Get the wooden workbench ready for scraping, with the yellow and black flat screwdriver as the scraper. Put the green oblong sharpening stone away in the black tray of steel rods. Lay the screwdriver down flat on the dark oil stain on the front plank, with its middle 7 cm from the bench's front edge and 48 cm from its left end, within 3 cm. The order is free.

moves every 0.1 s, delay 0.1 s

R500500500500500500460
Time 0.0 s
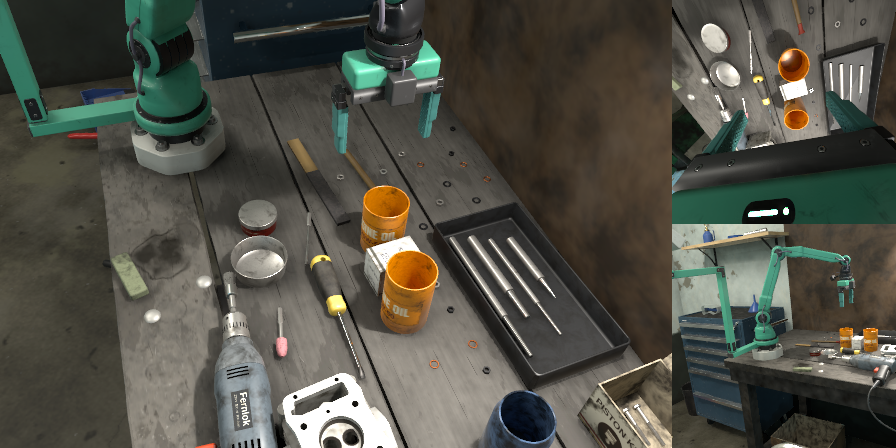C547 R523630412500600500595500532110

R488505499500499500460
R470514496500497500460
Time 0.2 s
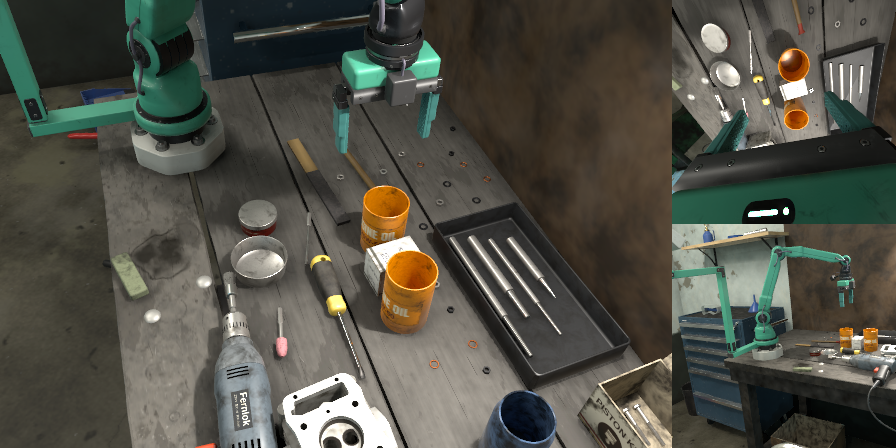C547 R522630412500600500595500532085

R453521493500496500465
R443524491500495500500
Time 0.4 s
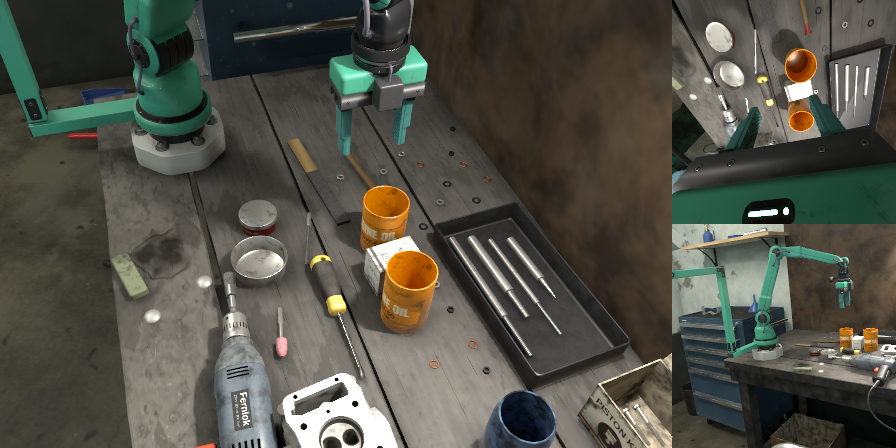C547 R515634411500600500594500534050

R440526490500495500500
R438527490500495500500
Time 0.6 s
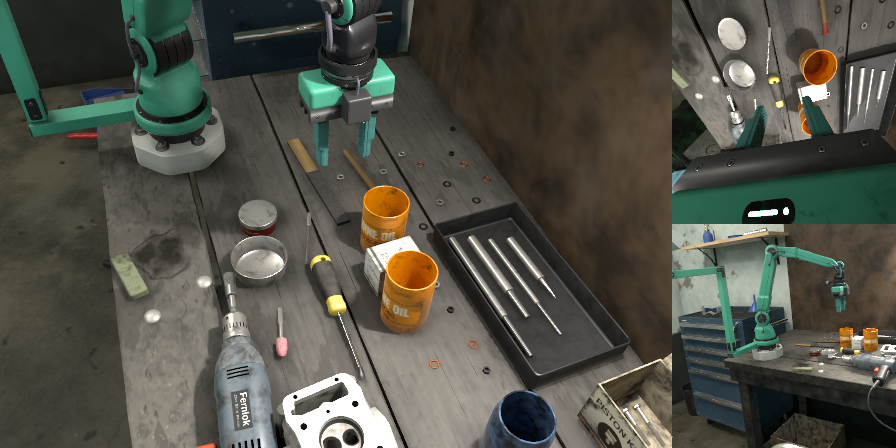C547 R505638409500600500593500537050

R439528490500495500500
R439528489500494500500
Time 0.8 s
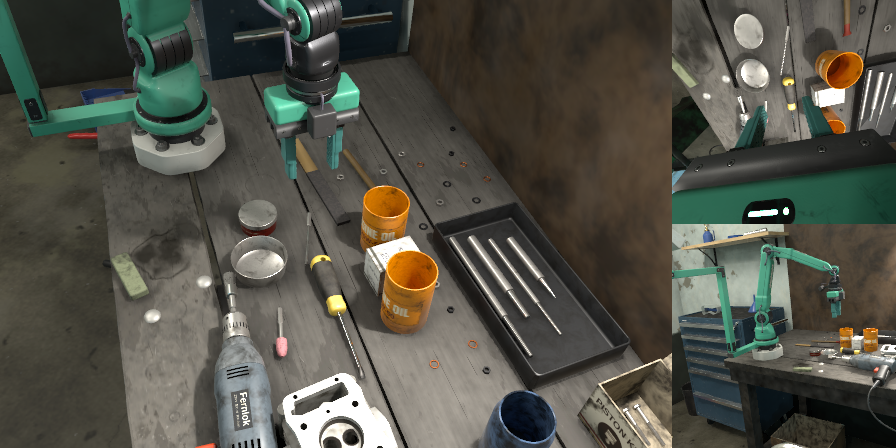C547 R497642408500600500592500539050

R439527488500494500500
R438526487500494500500
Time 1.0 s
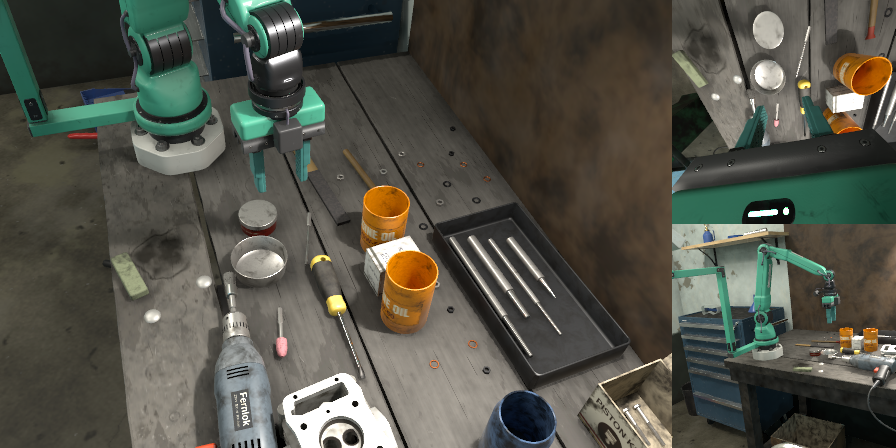C547 R484648406500600500590500543050

R438526488500495500500
R437528489500495500500
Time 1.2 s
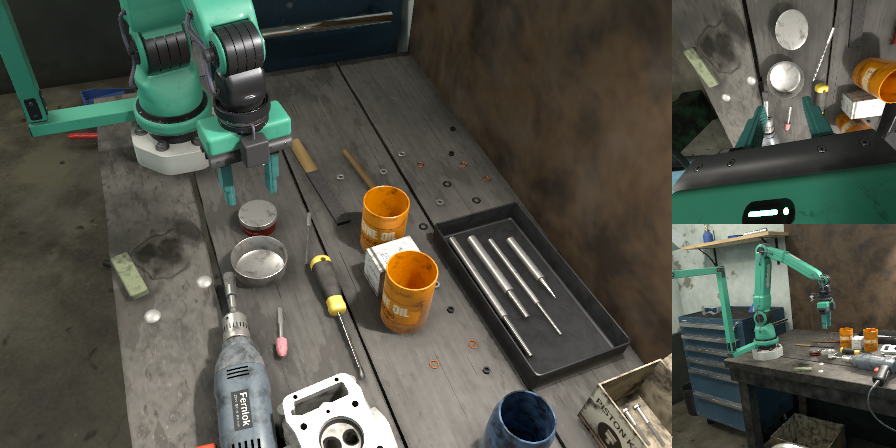C547 R476651404500600500589500546050

R437530489500495500500
R436531488500495500500
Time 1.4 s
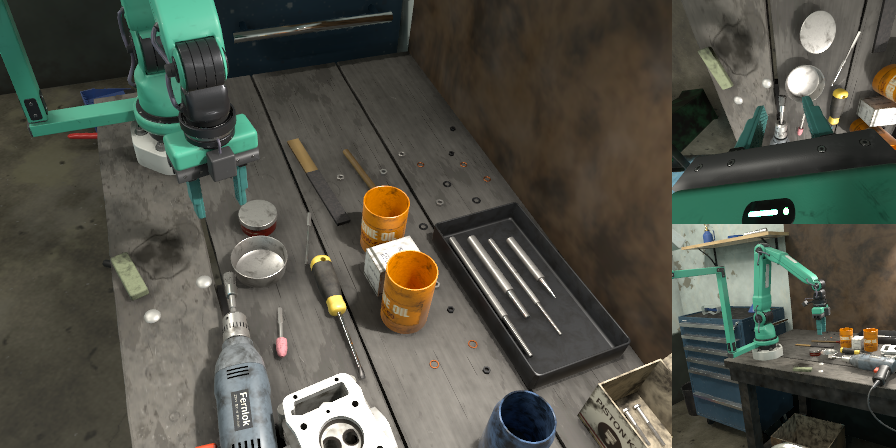C547 R465656403500600500588500548050

R436531488500494500500
R436531488500494500500
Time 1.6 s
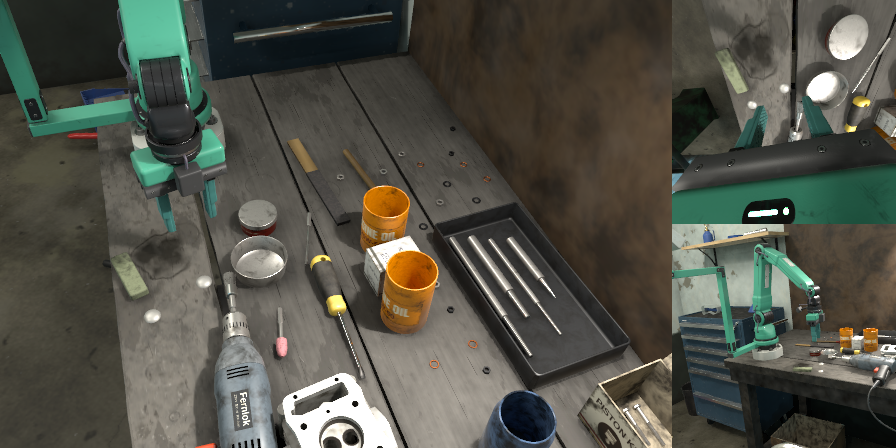C547 R451663400500600500586500552050

R440534490500495500500
R447538492500496500500
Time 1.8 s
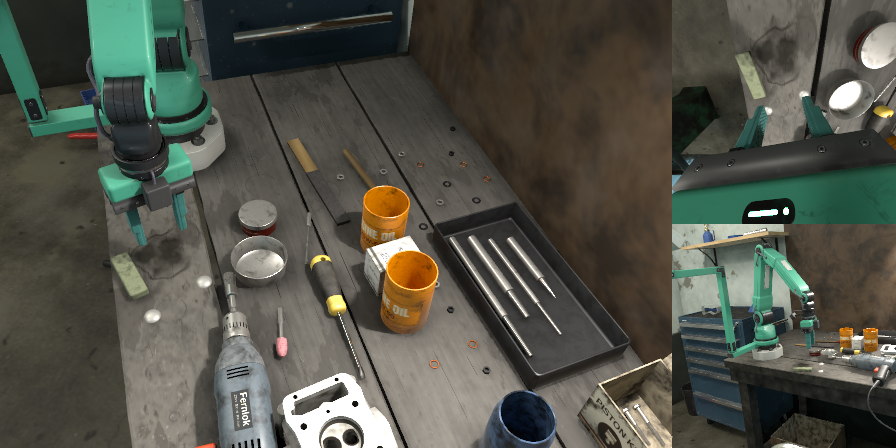C547 R443667399500600500584500554050

R461539495500497500500
R476537497500498500500
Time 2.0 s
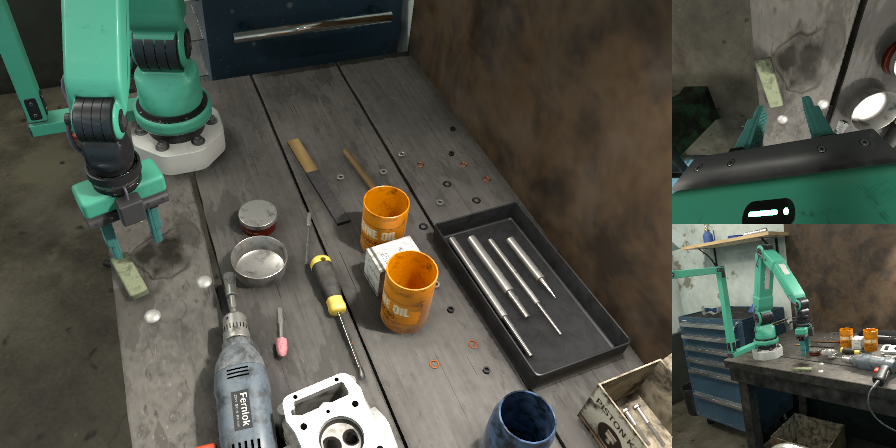C547 R432675398500600500583500556050

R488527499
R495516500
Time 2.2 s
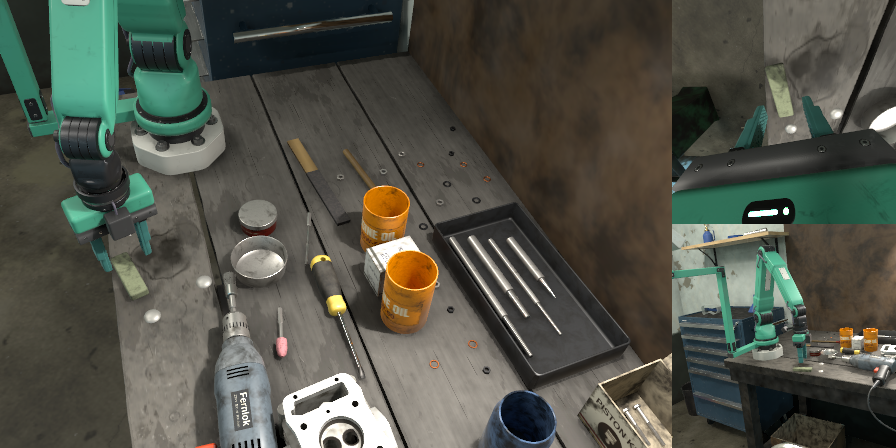C547 R430680398500600500582500557050

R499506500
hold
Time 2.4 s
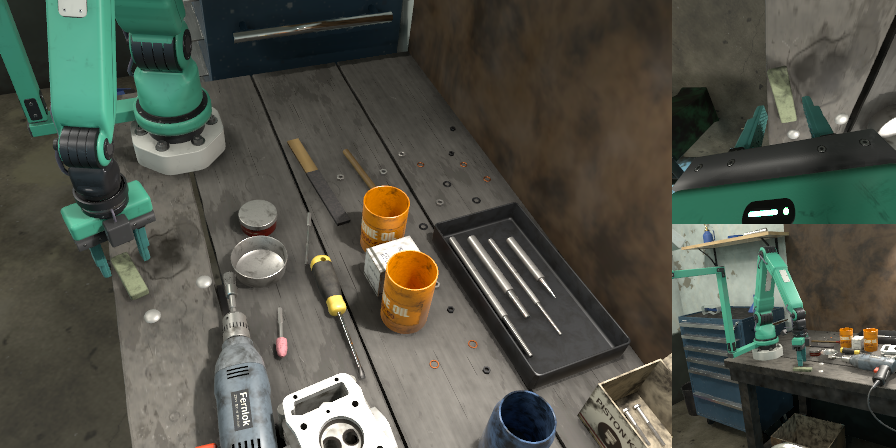C547 R429682398500600500582500557050

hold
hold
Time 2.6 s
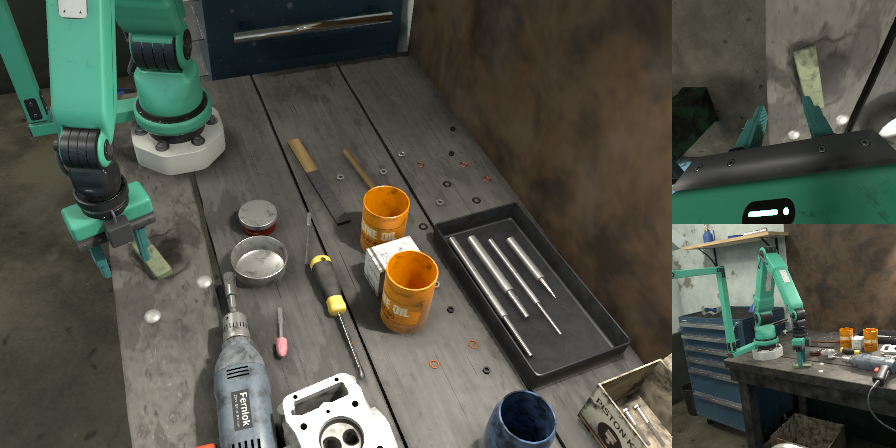C547 R429682398500600500582500557050

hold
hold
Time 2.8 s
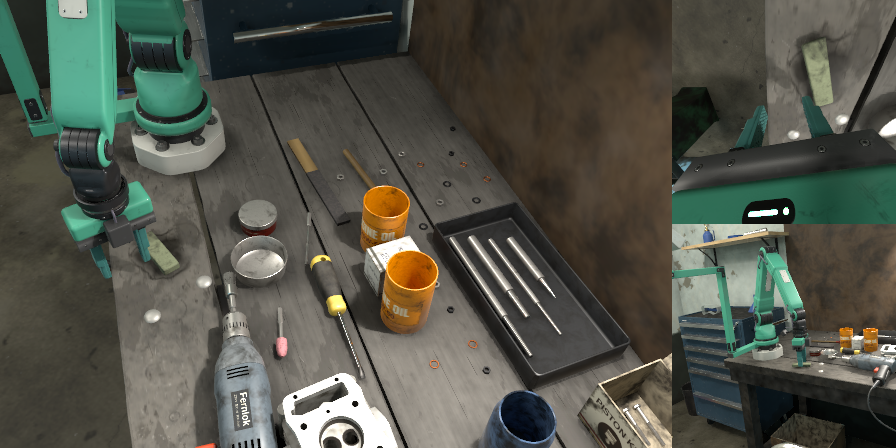C547 R429682398500600500582500557050

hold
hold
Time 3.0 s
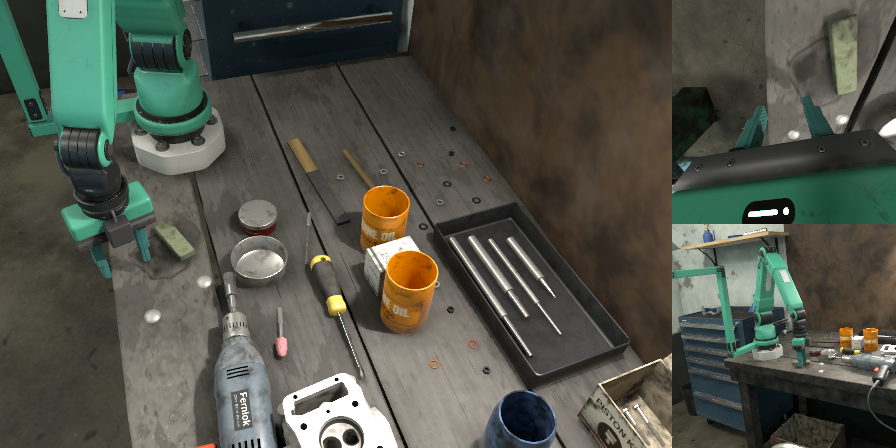C547 R429682398500600500582500557050

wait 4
R509500513500498500500
R518500527501496500500
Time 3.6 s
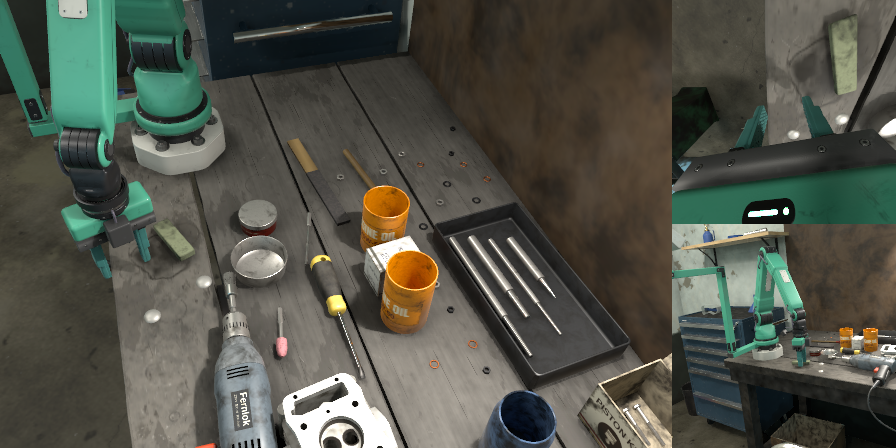C547 R430682399500600500582500557050

R526502540501494500500
R528504544501494500500
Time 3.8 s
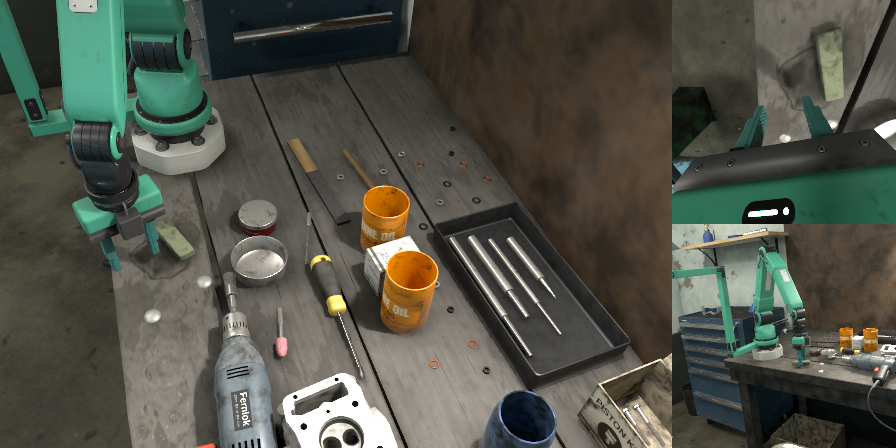C547 R433682403500600500581500559050

R525510541501495500500
R520516533501496500500
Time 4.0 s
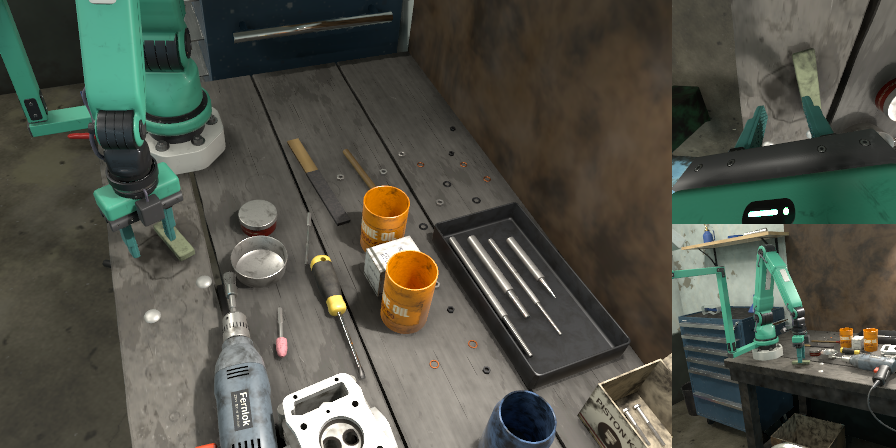C547 R438683411500600501578500562050

R513519521501497500500
R507518511
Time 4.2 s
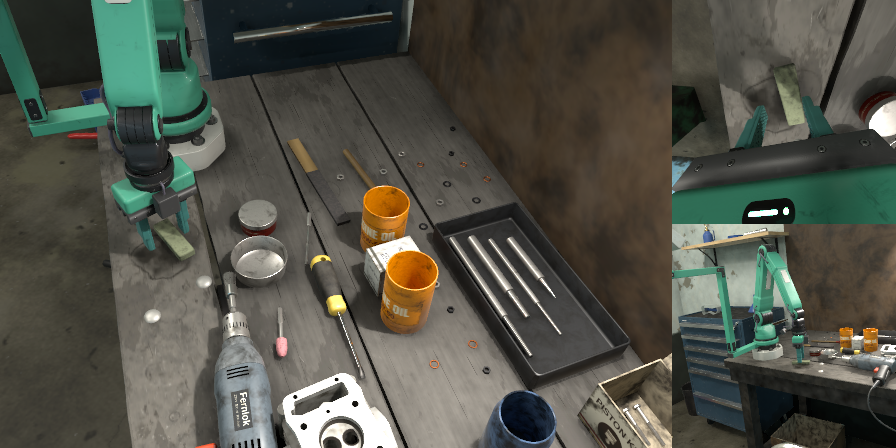C547 R442687417500600501577499564050

R502512505
R500506502
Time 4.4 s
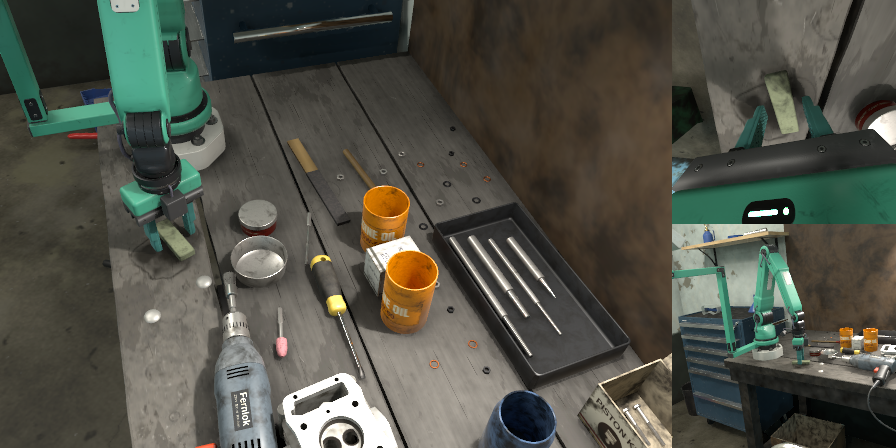C547 R443690418500600502576499565050

hold
R500501500500500500460
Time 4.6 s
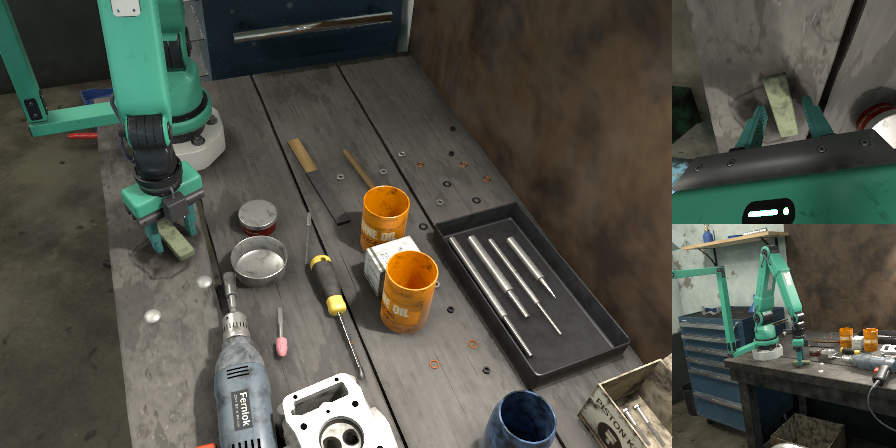C547 R443690418500600502576499565050

R500500500500500500460
R500500500500500500460
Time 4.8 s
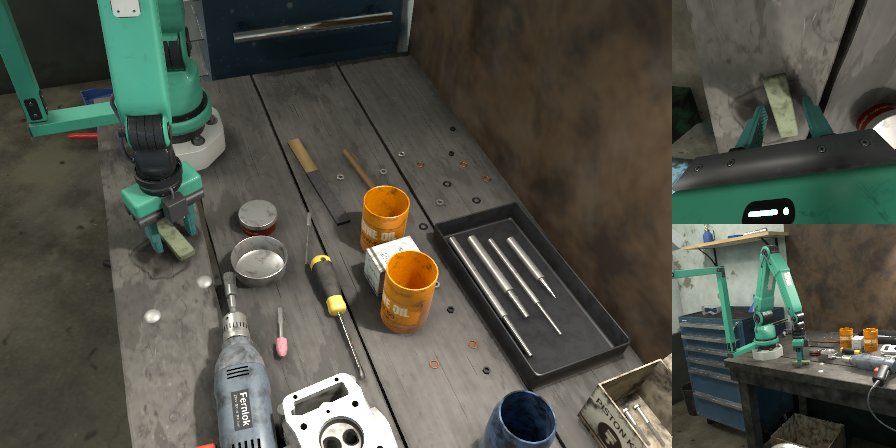C547 R443690418500600502576499565049

hold
R500500500500500500472
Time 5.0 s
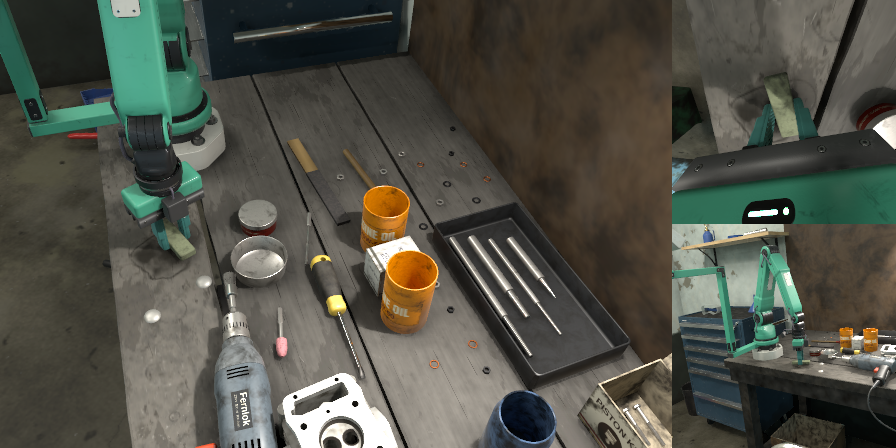C547 R443690418500600502576499565028

hold
R500498500
R502484499
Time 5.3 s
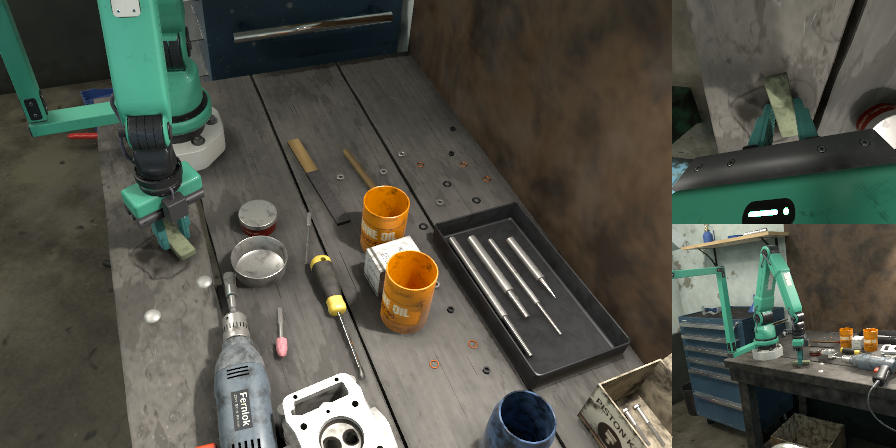C547 R443690418500600502576499565027

R504469498
R509459497
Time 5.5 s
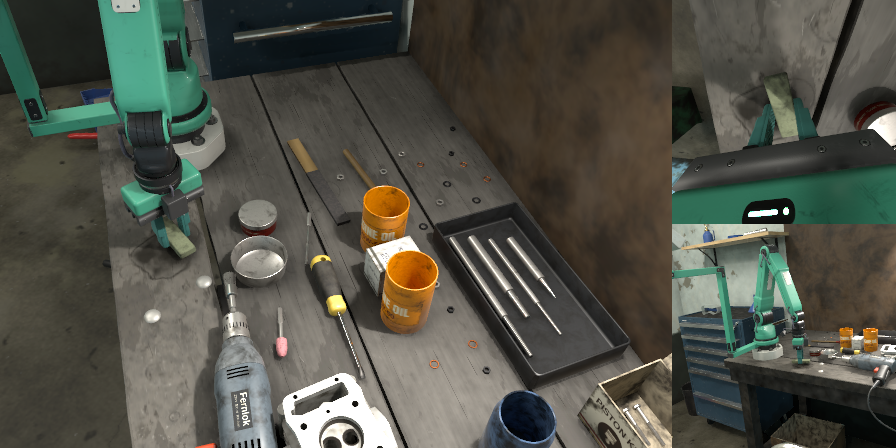C547 R443686418500600502576499565027

R511459497
R509471498
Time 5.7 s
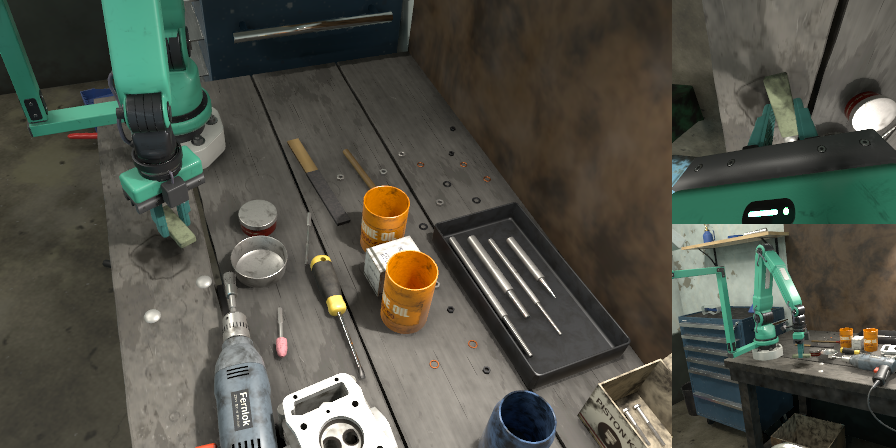C547 R445678417500600501576499565027

R505485499
hold
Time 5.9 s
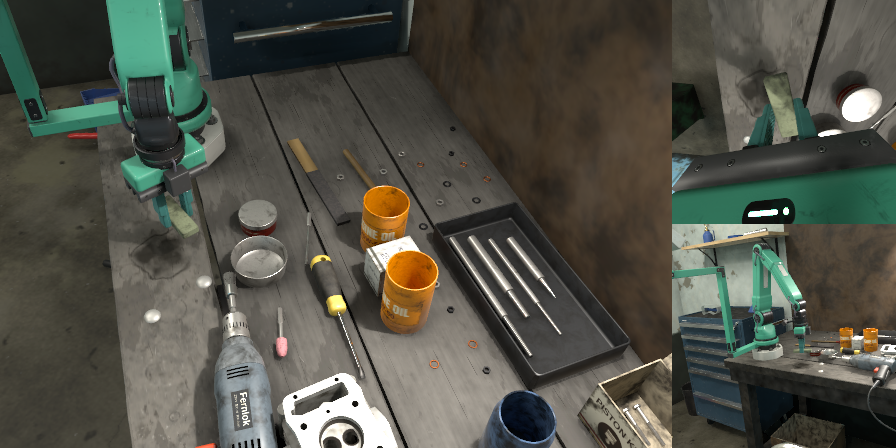C547 R446675417500600501576499565027

hold
hold
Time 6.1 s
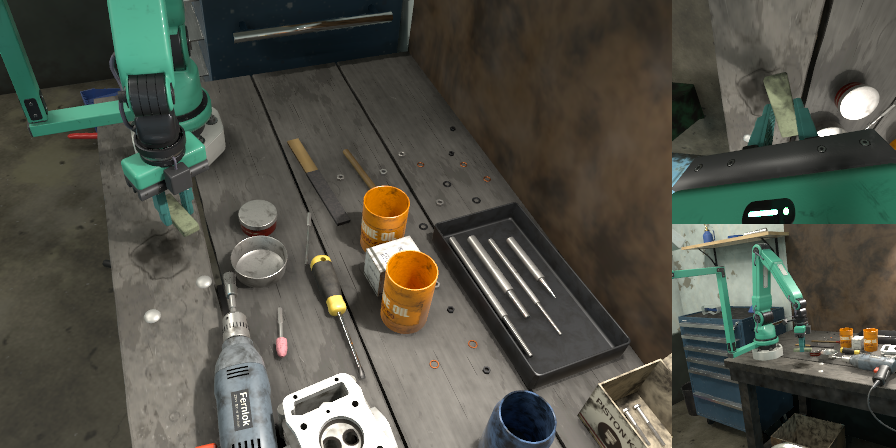C547 R447674417500600502576499565027

R519495500500497500500
R538490499500494500500
R555484499500492500500
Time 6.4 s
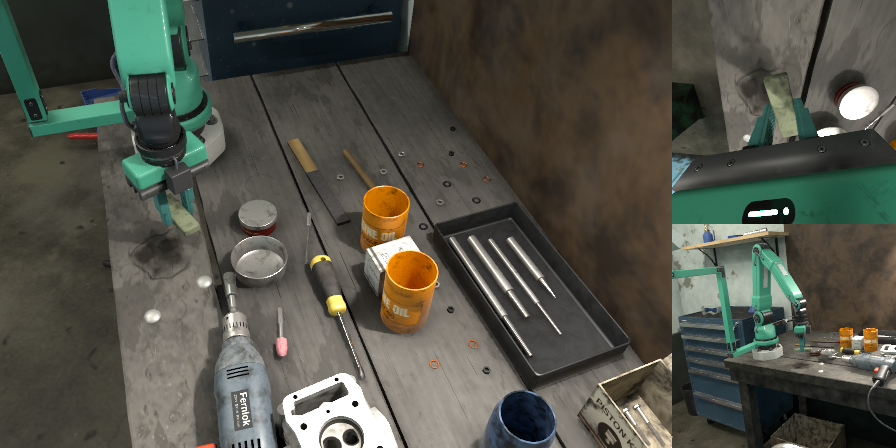C547 R450674417500600502575499566027

R561481499500491500500
R564480499500490500500
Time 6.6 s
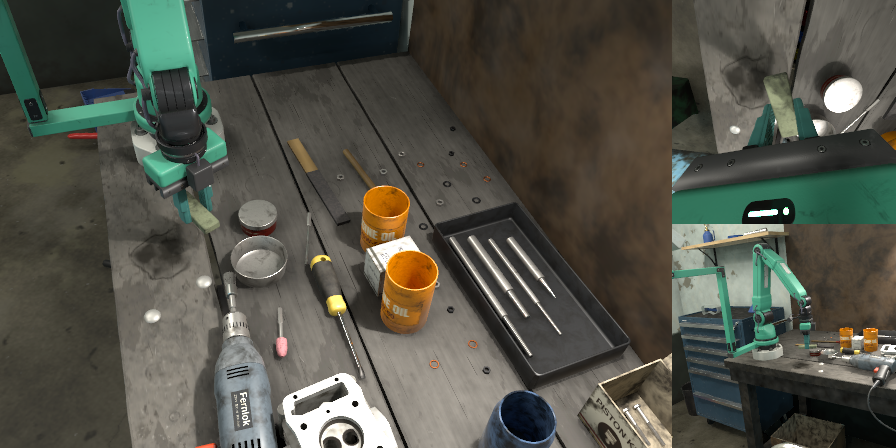C547 R457672416499600502573499569027

R564481499500490500500
R564481498500490500500
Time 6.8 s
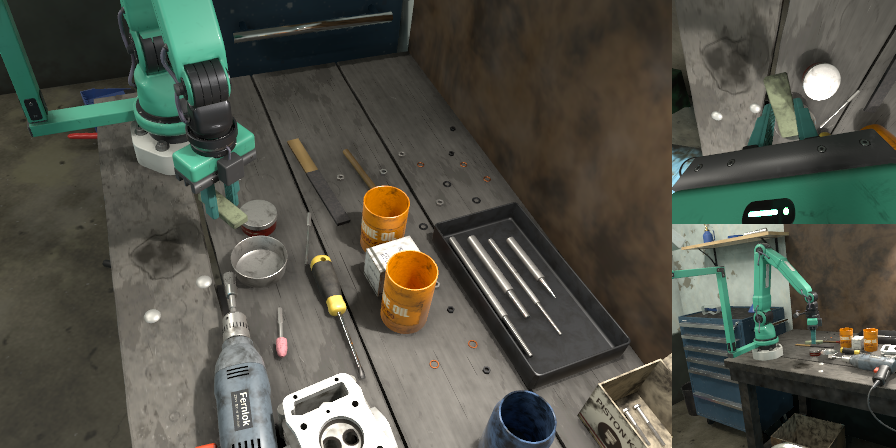C547 R470667416499600502568499574027

R564481498500490500500
R564481498500490500500
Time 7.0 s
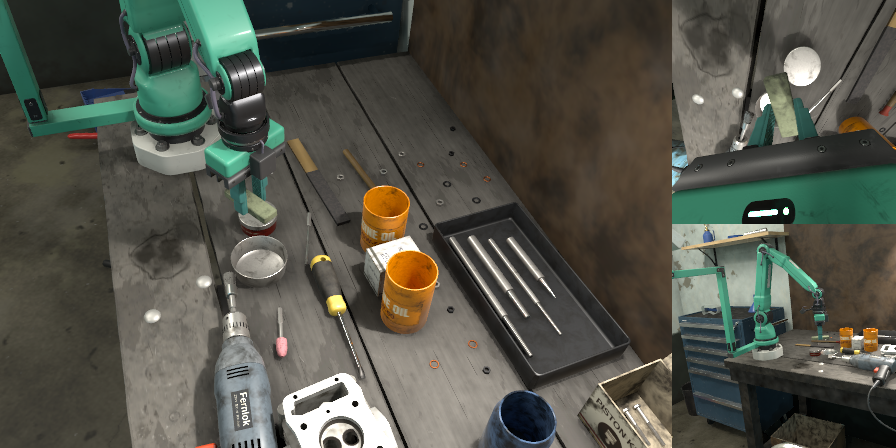C547 R479665416499600502564499577027

R565481499500490500500
R565481498500490500500
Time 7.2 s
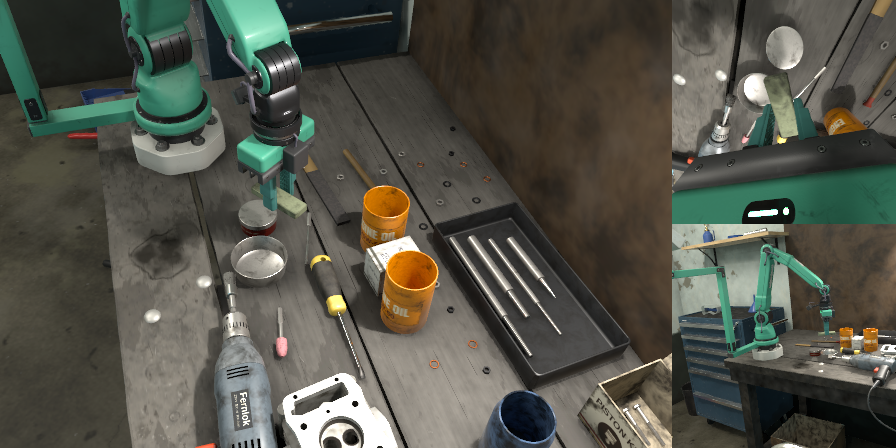C547 R490662415499600502560499580027

R565481498500490500500
R565483498500490500500
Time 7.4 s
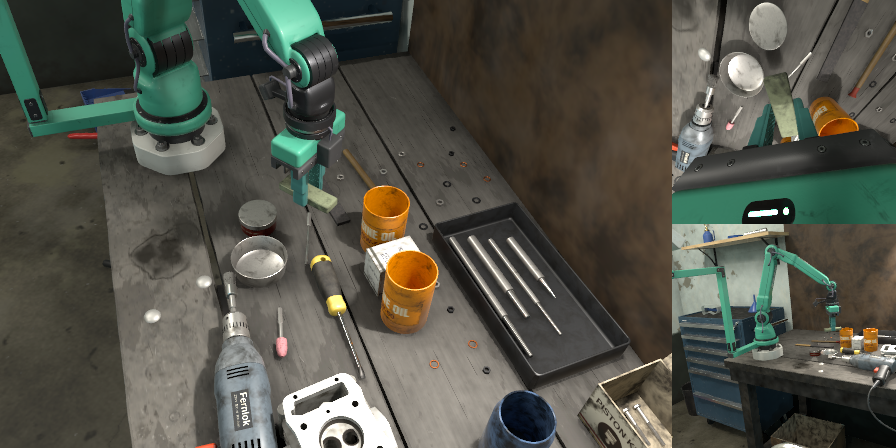C547 R501659415498600502555499584027

R566485498500490499500
R567490498500489499500
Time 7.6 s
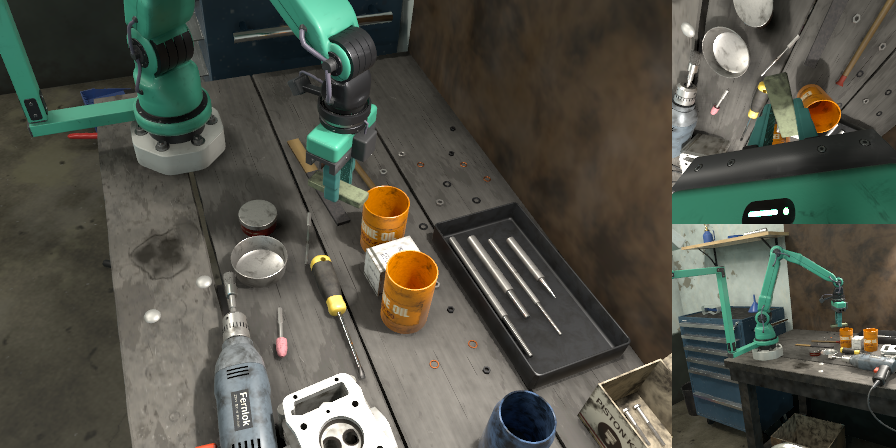C547 R515655414498600502548499587027

R568495497500489499500
R567503498500489500500
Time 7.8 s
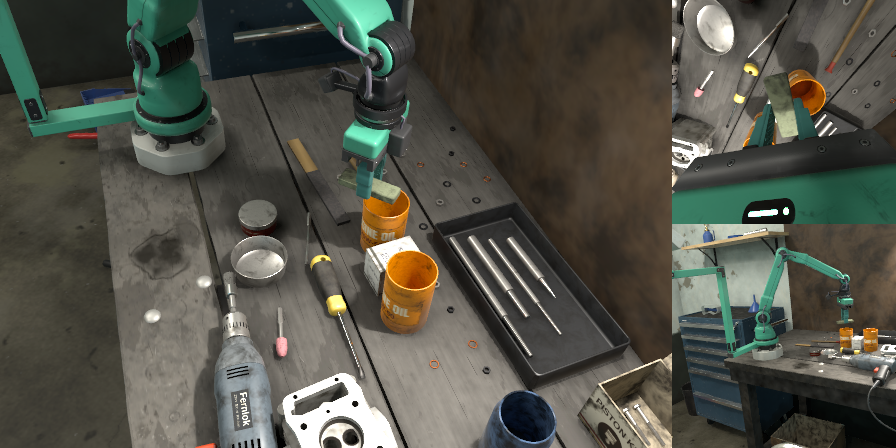C547 R526653414498600502543499590027

R566511498500489500500
R564520499500489499500
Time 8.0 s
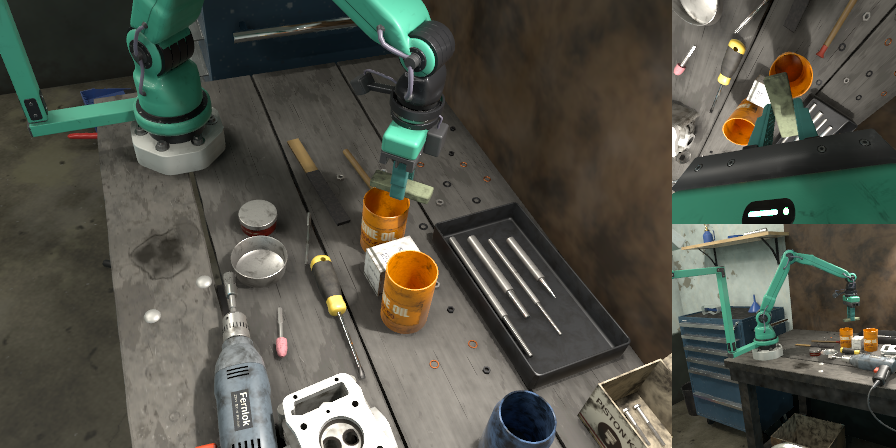C547 R535653413498600502538499592027

R562526499500490499500
R559532499500490499500
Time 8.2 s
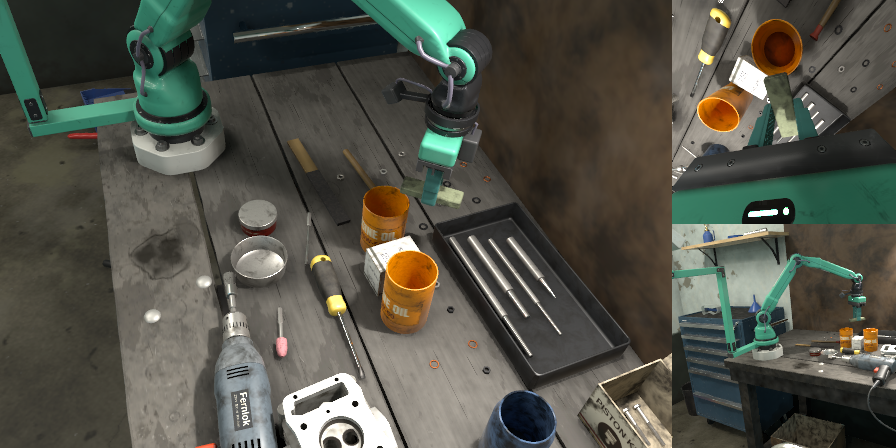C547 R546656413497600502532499595027

R557537499500490499500
R553541499500490499500
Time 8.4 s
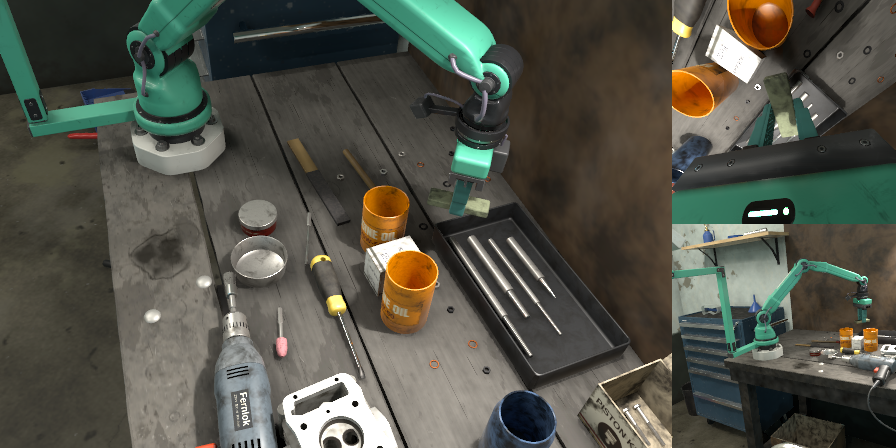C547 R557661412497600502526499596027

R549542499500491499500
R539542498500493499500
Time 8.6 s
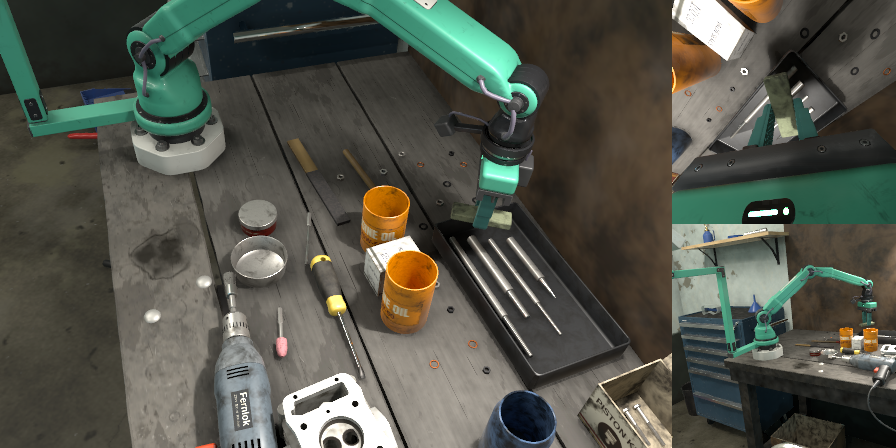C547 R568669412497600501519499598027

R530539498500495499500
R518533498500497499500
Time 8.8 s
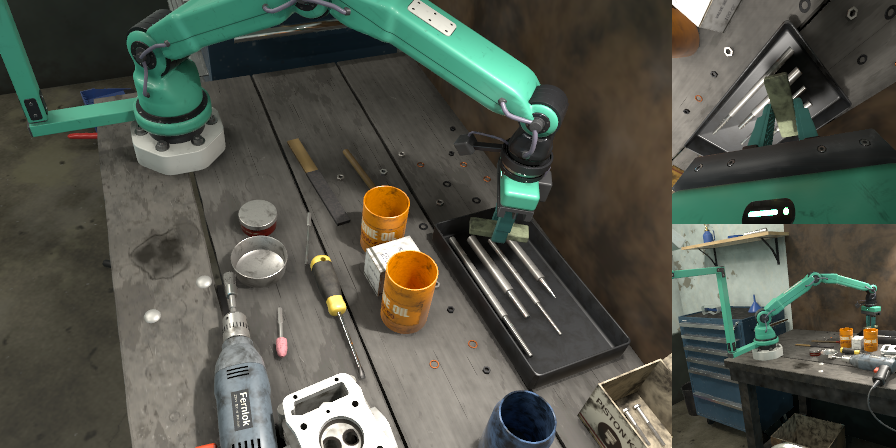C547 R575677412497600501515499599027

R509525498
R503516499500499500500
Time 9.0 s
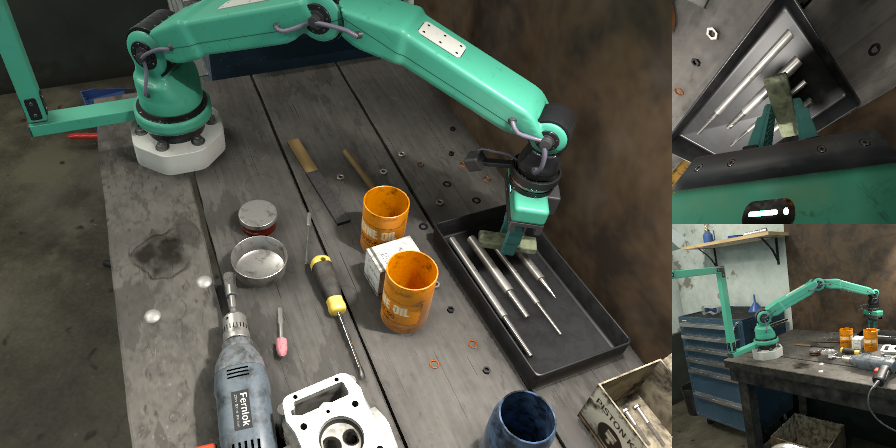C547 R577681411497600501513499599027

R501509499500499500529
hold
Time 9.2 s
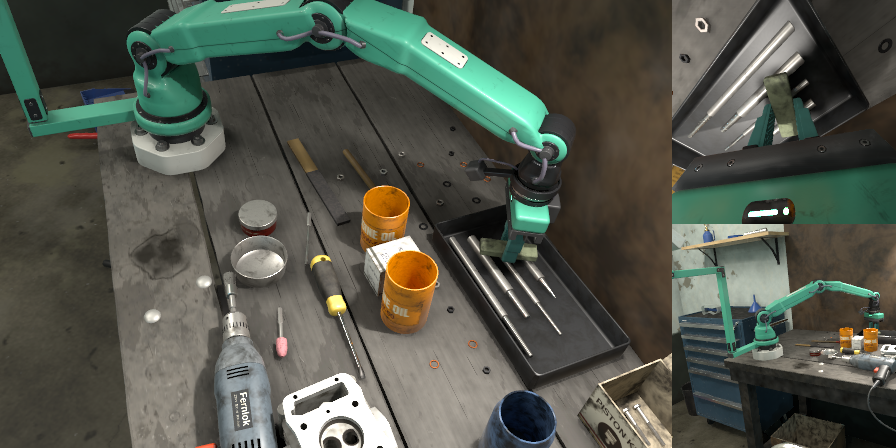C547 R578684411498600501513499599027

hold
R500500500
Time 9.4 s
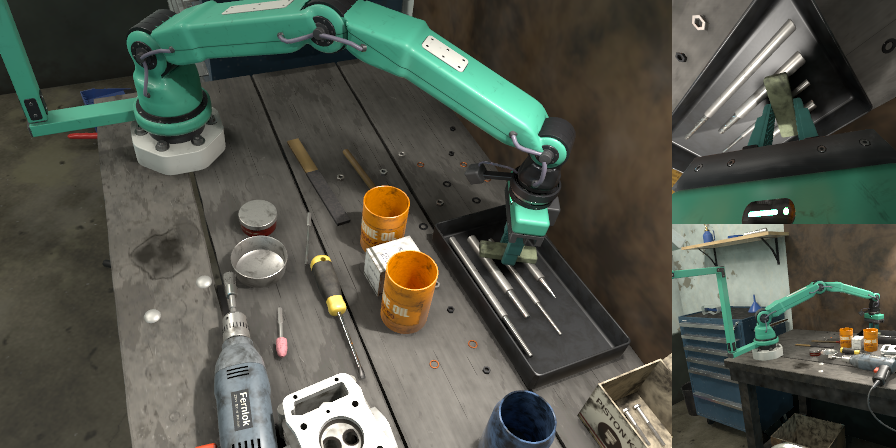C547 R578685411498600501512499599046

hold
hold
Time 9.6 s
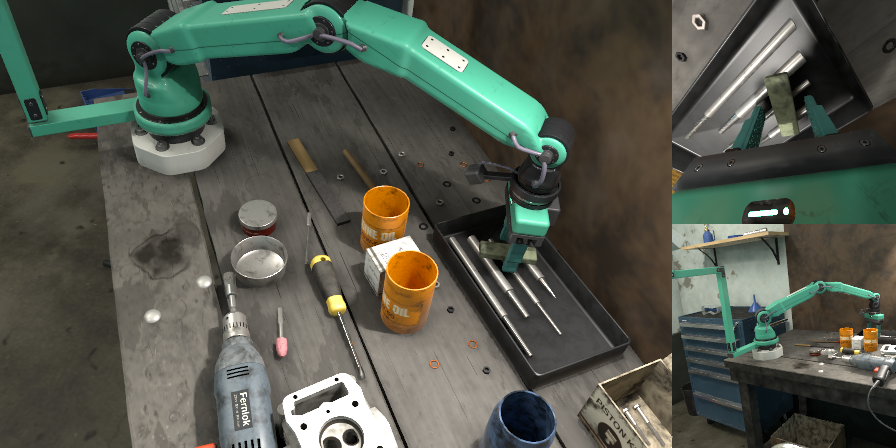C547 R578685411498600501512499599056

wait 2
R494483499500503500500
R487466497500506500500
R475454493500512501500
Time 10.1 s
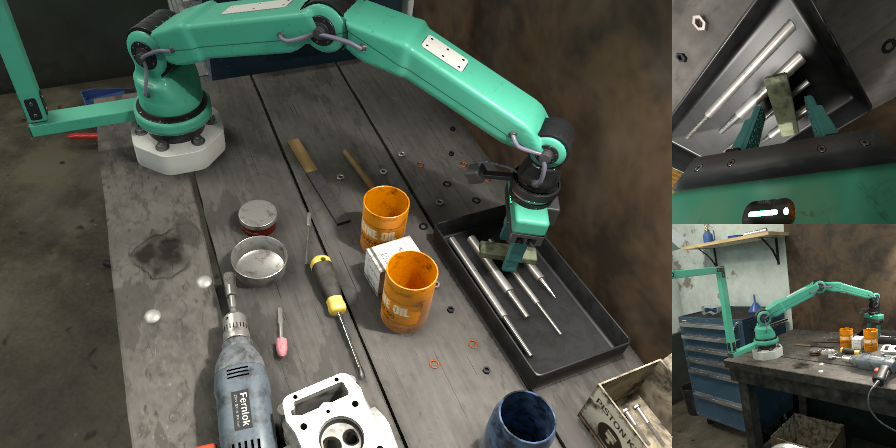C547 R577683411498600501514499599056

R464455490500517502500
R456459488500521502500
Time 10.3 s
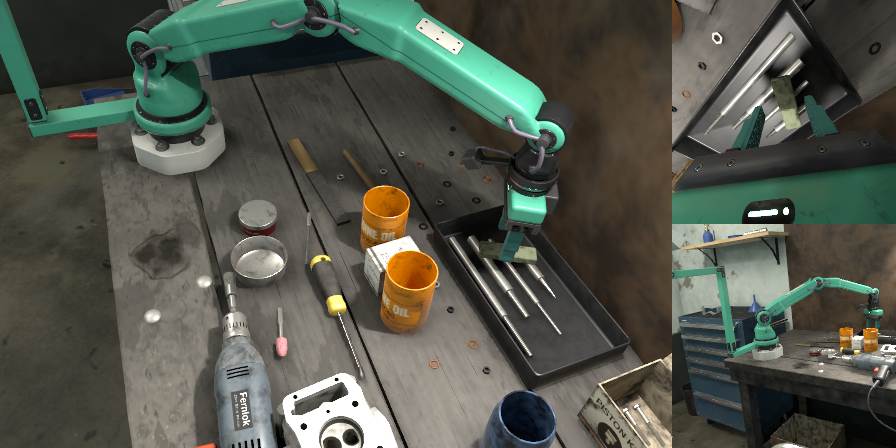C547 R574676410498600501519499598056

R452464488500522502500
R450468487500523502500
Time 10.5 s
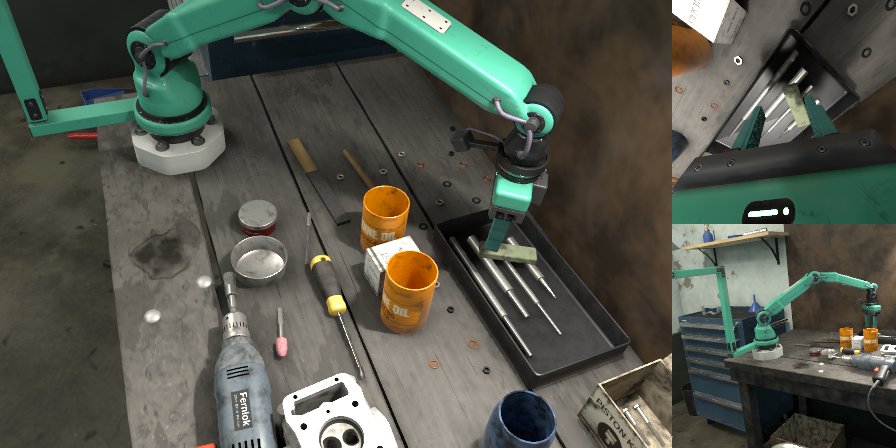C547 R567669408497600502530499595056

R449471486501523502500
R448474486501523503500
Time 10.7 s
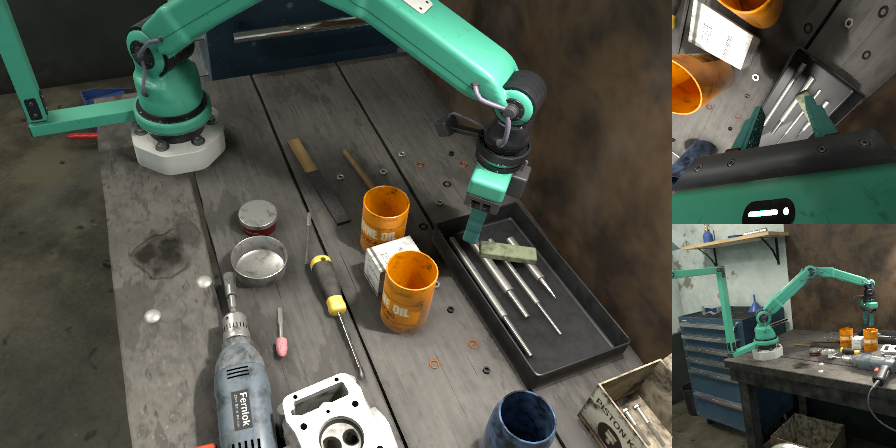C547 R556662406496600502546500589056

R447479486501523503500
R447487486501523502500
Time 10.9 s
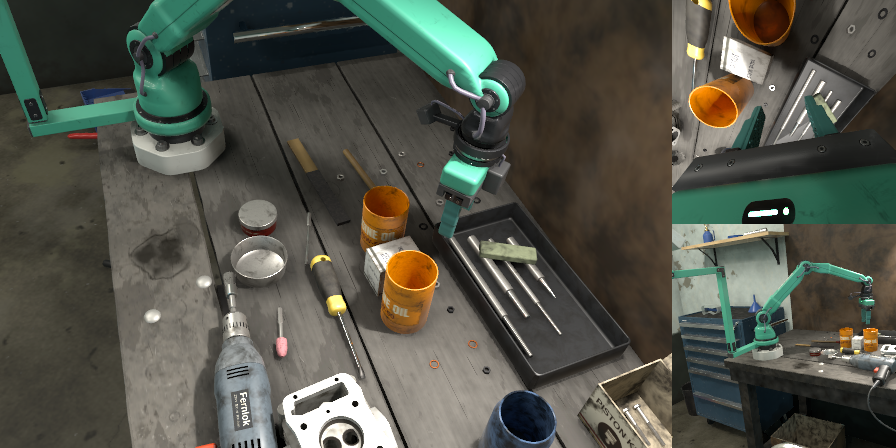C547 R547658403495600503558500582056

R446496485500523502500
R446506485500523502500
